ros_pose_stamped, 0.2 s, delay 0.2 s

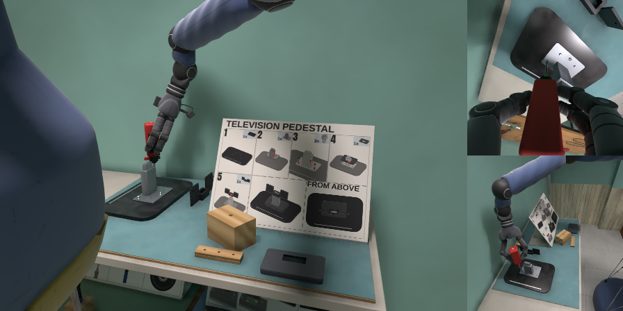R 929 68 994, -16 41 -90, -93 -36 0, 36, tips 0 -30 176, 15 28 177, -15 29 177. Base. Camera -116 -339 1290, 95 13 -29, 13 -99 -1
pose: {position: {x: 0.9286, y: 0.0682, z: 0.9939}, orientation: {x: -0.803, y: 0.552, z: 0.188, w: 0.126}}
gripper: {position: 0.0358}
thumb: {thumb_x: 0.0000, thumb_y: -0.0302, thumb_z: 0.1763}
index: {index_x: 0.0152, index_y: 0.0276, index_z: 0.1770}
middle: {middle_x: -0.0152, middle_y: 0.0286, middle_z: 0.1771}
base: {forward: 0.0000, left: 0.0000, turn_left: 0.000}

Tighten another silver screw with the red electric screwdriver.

pose: {position: {x: 0.9284, y: 0.0688, z: 0.9975}, orientation: {x: -0.813, y: 0.535, z: 0.194, w: 0.121}}
gripper: {position: 0.0209}
thumb: {thumb_x: 0.0000, thumb_y: -0.0063, thumb_z: 0.1678}
index: {index_x: 0.0152, index_y: 0.0092, index_z: 0.1715}
middle: {middle_x: -0.0152, middle_y: 0.0093, middle_z: 0.1716}
